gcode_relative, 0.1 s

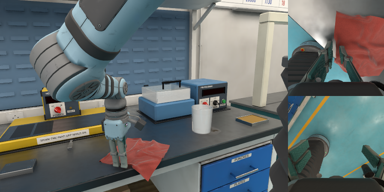R 521 -387 281, 0 0 -100, 0 -100 0, 120. L 288 505 25, 8 1 -100, 99 10 8, 16. Camera -171 233 339, 90 37 -21, 37 -93 -4

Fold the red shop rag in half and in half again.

T2 G91 G1 X-5.3 Y-0.4 Z-0.6
